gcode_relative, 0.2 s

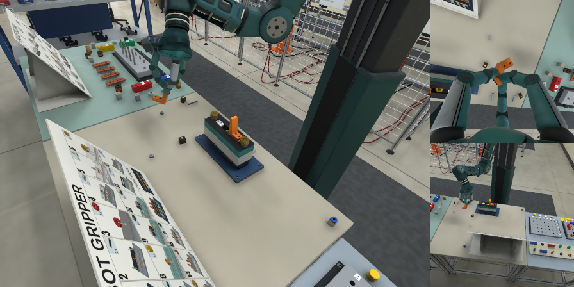R 509 35 204, 30 4 -95, 22 -98 3, 9, tips 0 -18 152, 2 1 145, -16 9 152. Base. Camera 469 658 551, -13 -72 -68, -99 15 4

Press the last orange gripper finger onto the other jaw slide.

G91 G1 X-44.8 Y16.9 Z-0.8 A2.5 B6.5 C-9.7 S0.0
